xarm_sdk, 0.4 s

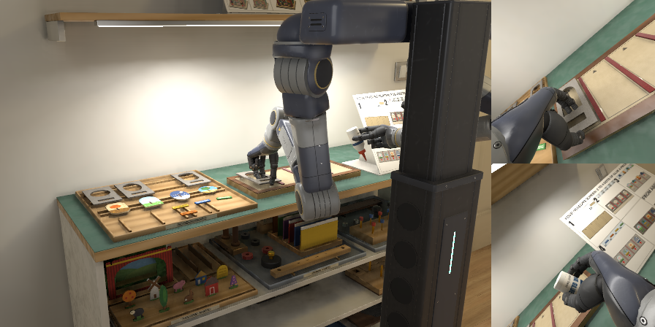R 363 -253 995, 75 62 -23, 64 -77 0, 32, tips 15 21 124, 24 67 125, 7 68 125, -10 43 56, -21 41 51. L 439 58 885, -1 0 -100, -100 0 1, 42, tips 15 -17 124, 24 -74 126, 6 -74 125, -10 -42 58, -22 -42 52. Base. Camera -711 851 1337, 82 -51 -28, -53 -85 -1
right.set_servo_cartesian([363.3, -253.1, 994.7, -179.0, -76.7, 38.7])
right.set_gripper_position(281)
right.move_thumb(14.5, 20.5, 124.4)
right.move_index(24.0, 67.0, 125.4)
right.move_middle(6.6, 67.6, 125.2)
right.move_ring(-9.8, 43.0, 56.1)
right.move_little(-21.5, 41.5, 50.9)
left.set_servo_cartesian([439.1, 57.6, 884.6, 179.5, -0.1, -90.3])
left.set_gripper_position(373)
left.move_thumb(14.9, -17.2, 124.1)
left.move_index(23.7, -74.4, 125.6)
left.move_middle(5.9, -74.4, 124.7)
left.move_ring(-10.5, -42.5, 57.7)
left.move_little(-21.9, -41.5, 52.1)
base.move(0.0, 0.0, 0.0)

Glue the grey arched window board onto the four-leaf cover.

right.set_servo_cartesian([363.3, -253.2, 994.8, -178.9, -76.7, 38.7])
right.set_gripper_position(151)
right.move_thumb(15.9, 30.3, 122.8)
right.move_index(23.5, 63.1, 124.5)
right.move_middle(6.8, 63.1, 123.8)
right.move_ring(-9.9, 43.1, 55.9)
right.move_little(-21.1, 40.7, 51.6)
left.set_servo_cartesian([438.6, 57.1, 879.6, 177.5, -1.4, -90.3])
left.set_gripper_position(243)
left.move_thumb(16.0, -25.3, 123.1)
left.move_index(22.9, -70.2, 124.5)
left.move_middle(6.6, -70.7, 124.2)
left.move_ring(-10.7, -42.7, 57.6)
left.move_little(-21.3, -40.8, 52.8)
base.move(-0.1, 0.0, 0.0)
